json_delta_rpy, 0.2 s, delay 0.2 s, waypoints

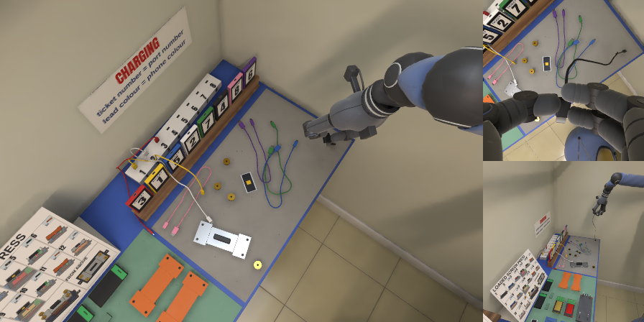R 177 -877 1245, 18 -19 -97, -98 -3 -18, 3, tips 0 -15 159, 15 7 158, -15 16 162. Base. Camera 427 -610 1880, -8 -35 -94, -98 19 1

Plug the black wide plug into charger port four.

{"arm": {"position": {"x": -18.7, "y": -44.7, "z": 80.1}, "rotation": {"roll": -7.2, "pitch": 1.6, "yaw": 16.3}, "grip": 0.00, "thumb": {"thumb_x": 0.0, "thumb_y": 4.5, "thumb_z": -1.9}, "index": {"index_x": 0.0, "index_y": 0.8, "index_z": 0.1}, "middle": {"middle_x": 0.0, "middle_y": -7.2, "middle_z": -3.3}}, "base": {"forward": -0.1, "left": 0.1, "turn_left": -0.1}}
